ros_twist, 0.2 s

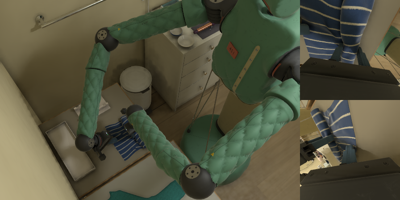R 714 -164 816, -67 -1 -74, 74 1 -67, 0. L 596 -136 817, -1 1 -100, -100 0 1, 43. Base. Camera 908 455 2224, -29 -44 -85, -84 55 0

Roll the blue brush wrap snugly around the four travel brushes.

right_twist: {linear: {x: 0.000, y: 0.000, z: 0.000}, angular: {x: 0.00, y: 0.00, z: 0.00}}
right_gripper: {position: 0.005}
left_twist: {linear: {x: -0.007, y: 0.001, z: -0.001}, angular: {x: -0.01, y: -0.04, z: 0.00}}
left_gripper: {position: 0.042}
cmd_vel: {linear: {x: 0.000, y: 0.000}, angular: {z: 0.00}}
